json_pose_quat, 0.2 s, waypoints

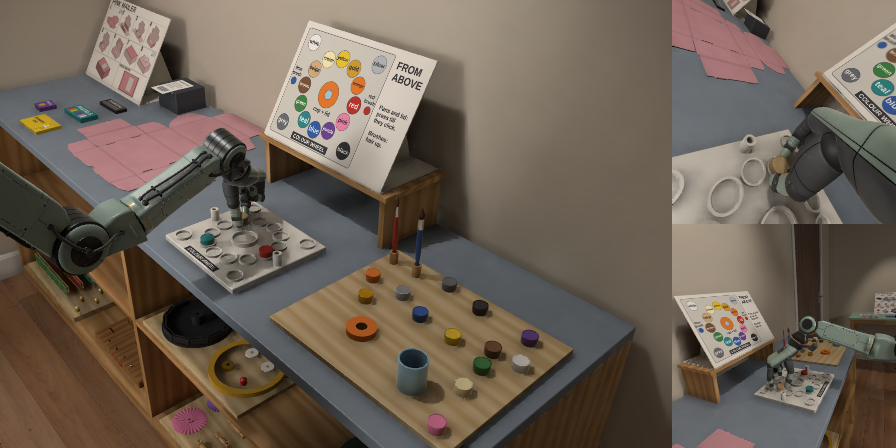R 751 64 38, 3 2 -100, 87 50 4, 17, tips 19 31 149, 20 79 150, 8 54 76, -13 51 67. Base. Camera -131 -1004 831, 64 57 -51, 67 -74 2
{"arm": {"position": [0.751, 0.064, 0.038], "rotation": [0.009, 0.501, 0.865, 0.017], "gripper": 0.017, "thumb": [0.019, 0.031, 0.149], "index": [0.020, 0.079, 0.150], "middle": [0.008, 0.054, 0.076], "ring": [-0.013, 0.051, 0.067]}, "base": [0.000, 0.000, 0.000]}

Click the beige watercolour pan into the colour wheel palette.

{"arm": {"position": [0.750, 0.064, 0.053], "rotation": [0.009, 0.501, 0.865, 0.018], "gripper": 0.019, "thumb": [0.020, 0.030, 0.149], "index": [0.020, 0.081, 0.150], "middle": [0.008, 0.053, 0.076]}}
